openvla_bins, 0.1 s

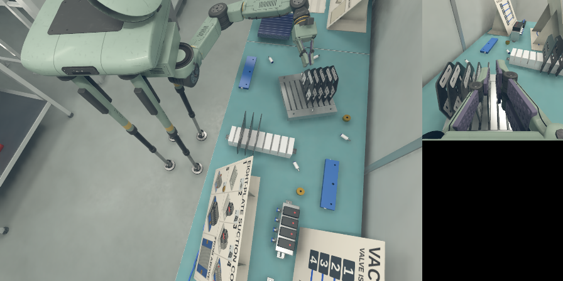R 394 -323 901, 12 99 -7, -99 12 10, 10. Base. Camera 947, -13 -38 -91

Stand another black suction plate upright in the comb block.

121 137 121 142 130 128 34 128 128 128
